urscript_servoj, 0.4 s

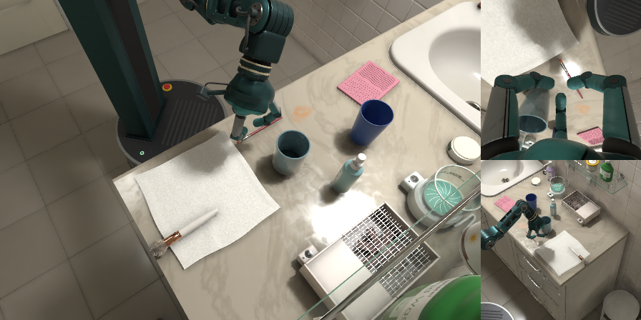R joints 44 34 80 -34 -91 -127, 403 -400 68, 0 0 -100, 25 97 0, 23, tips 0 -20 137, 17 10 136, -17 10 136. Torso joints 684. Camera 448 -810 670, -7 47 -88, 98 18 2
servoj([0.7715, 0.6004, 1.3888, -0.5923, -1.5910, -2.2188])
rq_move(215)
set_thumb([0.000, -0.020, 0.137])
set_index([0.017, 0.010, 0.136])
set_middle([-0.017, 0.010, 0.136])
set_torso([0.684])

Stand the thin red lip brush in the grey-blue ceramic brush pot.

servoj([0.7717, 0.6047, 1.4034, -0.5924, -1.6057, -2.2293])
rq_move(214)
set_thumb([0.000, -0.021, 0.137])
set_index([0.017, 0.010, 0.137])
set_middle([-0.017, 0.010, 0.137])
set_torso([0.661])
